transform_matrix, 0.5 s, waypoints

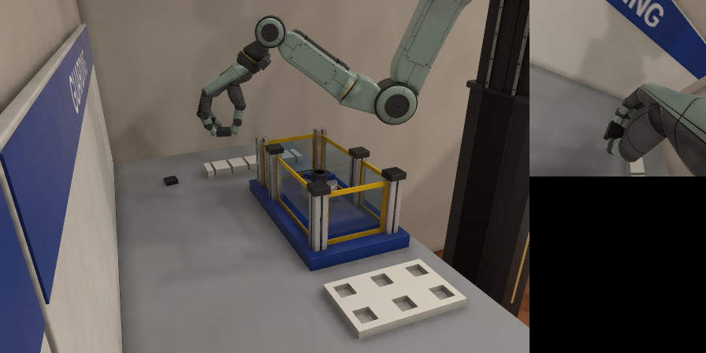R 616 -149 217, 2 -1 -100, 96 -27 2, 31, tips 19 29 149, 27 79 150, 5 80 150, -16 74 145. Base. Camera 742 873 532, -20 -89 -41, -97 23 -4
matrix: 0.270 0.963 0.020 0.616 0.963 -0.270 -0.012 -0.149 -0.006 0.022 -1.000 0.217; gripper: 0.031; thumb: 0.019 0.029 0.149; index: 0.027 0.079 0.150; middle: 0.005 0.080 0.150; ring: -0.016 0.074 0.145
base: 0.000 0.000 0.000

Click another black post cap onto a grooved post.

matrix: -0.047 0.999 0.016 0.555 0.999 0.047 -0.001 -0.167 -0.001 0.016 -1.000 0.215; gripper: 0.017; thumb: 0.021 0.050 0.143; index: 0.027 0.065 0.146; middle: 0.005 0.075 0.148
